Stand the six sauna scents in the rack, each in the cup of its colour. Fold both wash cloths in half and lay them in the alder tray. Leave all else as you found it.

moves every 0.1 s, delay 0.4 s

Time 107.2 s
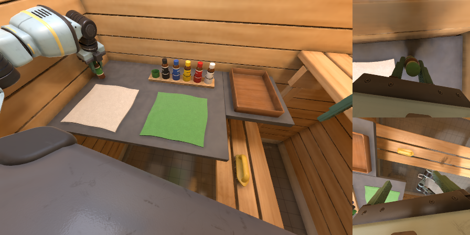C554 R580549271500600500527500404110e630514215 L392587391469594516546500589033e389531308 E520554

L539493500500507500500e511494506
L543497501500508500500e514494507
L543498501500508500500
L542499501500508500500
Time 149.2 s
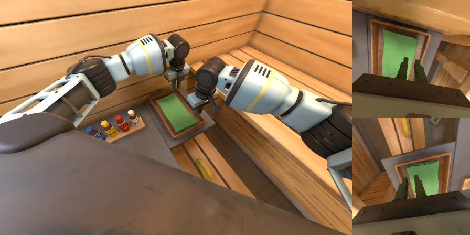C554 R521603331496600508414501449018e582550277 L496604372496600508586499551017e435552324 E520554

hold
hold
hold
R502499498500500500537 L503499498500500500538
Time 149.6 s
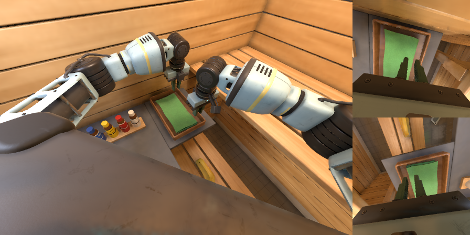C554 R521603331496600508414501449018e582550277 L496604372497600508586499551017e435552324 E520554

R506498495 L507497495
R512495490499501500500 L513495490499501500500
R517493485498502500500 L519494486499502500500
R523491480498502499500 L526491481499502499500
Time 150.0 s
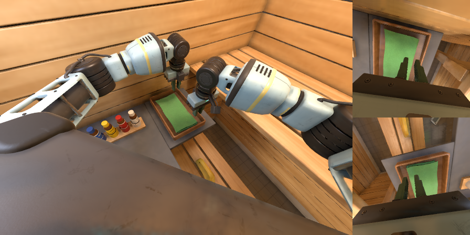C554 R521603330496600508414501449027e583550277 L497604372496600508586499551024e435552324 E520554

R528489476498502499500 L531489478498502499500
R531487472498503499500 L536488475497503499500
R532488471497503499500 L536488474497503499500e525493498
R531488472497503499500 L536488474498502499500e525492497
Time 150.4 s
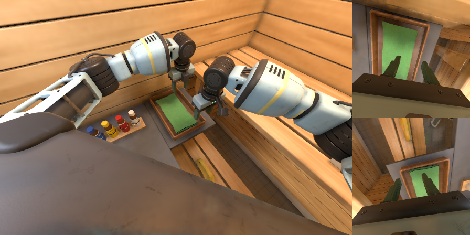C554 R527601326496600506413500450055e588549275 L503602367497600507587500549055e438552324 E520554

R528488474497502499500 L533489477498502499500
R525490478497502499500e522491482 L528491480498502499500
R520493482 L522492484498502499500
R513495488499501499500 L515495489
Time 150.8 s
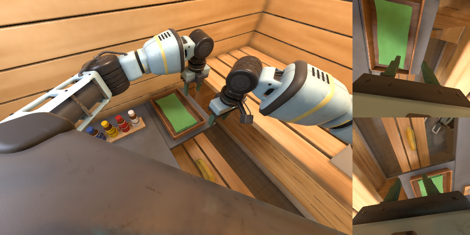C554 R541595313498600503411500454055e604547265 L519596355499600503589500546055e450549323 E520554

R508497493 L508497494
L503499498
hold
hold
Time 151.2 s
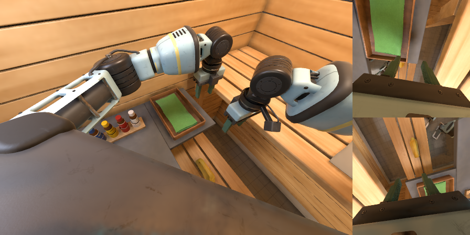C554 R550592305499600501410500456055e611545260 L529593349500600501590500543055e457548322 E520554

L500500500 B500500502
B499500506
B498499512
B497499519
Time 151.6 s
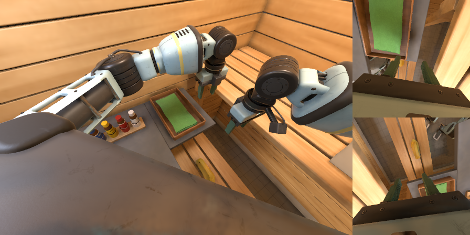C554 R551591304500600501410500456055e613544258 L530592348500600500590500543055e459548321 E520554

B496499526
B496499532
B495499538
B494498544
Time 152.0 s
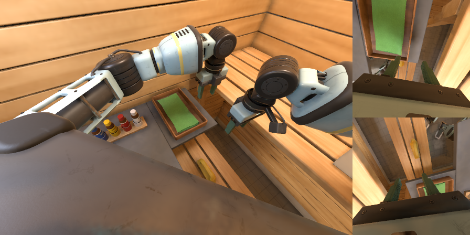C554 R551591304500600500410500456055e613544258 L530592348500600500590500543055e459548321 E520554

B493498550
B492498555
B492498559
B491497564
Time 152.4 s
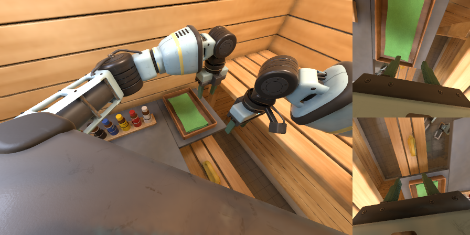C554 R551592304500600500410500456055e614544256 L530592348500600500590500543055e461548322 E520554

B491497569
B490497573
B490496575
B489496579
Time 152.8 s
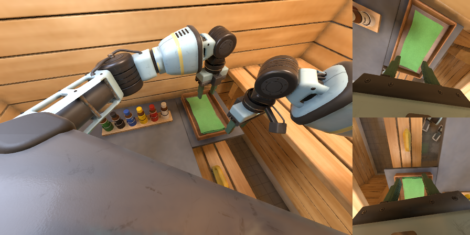C554 R551591304500600500410500456055e613544258 L530592348500600500590500543055e459548321 E520554

B489496581
B489497583
B488497585
B488496586
